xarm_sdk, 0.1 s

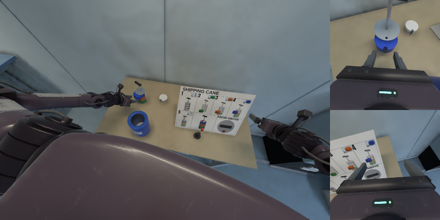R 513 -338 265, 77 0 -64, 0 -100 0, 110. L 475 420 101, 68 -19 -71, -28 -96 0, 50. Base. Camera 116 26 750, 47 19 -86, 37 -93 0
right.set_servo_cartesian([512.7, -337.6, 265.3, -179.9, -50.1, 0.0])
right.set_gripper_position(850)
left.set_servo_cartesian([475.0, 419.8, 101.2, -179.7, -44.9, -16.2])
left.set_gripper_position(383)
base.move(0.0, 0.0, 0.0)

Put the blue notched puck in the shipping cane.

right.set_servo_cartesian([512.6, -337.5, 265.4, -179.8, -50.1, -0.1])
left.set_servo_cartesian([475.2, 419.6, 101.1, -179.7, -44.9, -16.3])
left.set_gripper_position(332)
